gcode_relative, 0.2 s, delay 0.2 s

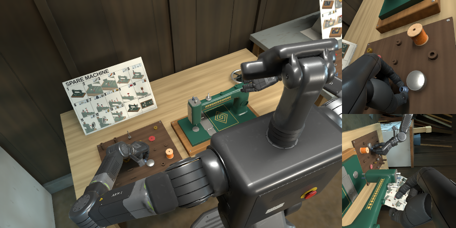R 399 -212 281, 66 32 -68, -27 95 18, 10, tips 15 29 124, 15 64 125, 6 43 75, -10 40 66, -22 39 59. L 415 286 15, 0 0 -100, -58 82 0, 2, tips 15 -34 124, 16 -57 126, 7 -45 66, -10 -42 58, -22 -41 53. Base. Camera -245 318 1036, 64 -18 -75, -36 -93 -8

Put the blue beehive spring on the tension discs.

T1 G91 G1 X0.0 Y0.0 Z0.0 A0.0 B0.0 C0.0 S10.0
T2 G91 G1 X0.1 Y0.5 Z4.2 A0.0 B0.0 C0.0 S0.0
